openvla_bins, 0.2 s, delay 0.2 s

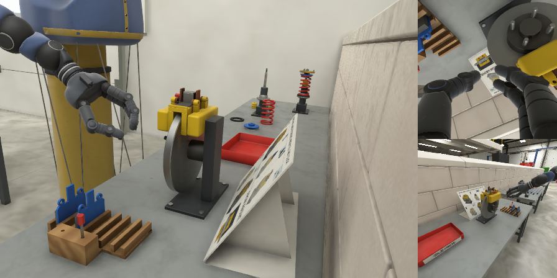R -215 -32 776, 72 69 -4, 61 -60 51, 24, tips 0 -24 176, 15 23 178, -15 22 178. Base. Camera 463, 6 -95 -31

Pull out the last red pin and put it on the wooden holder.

137 109 150 109 132 100 40 128 128 128 128 128 128 128 128 128 128 128 128
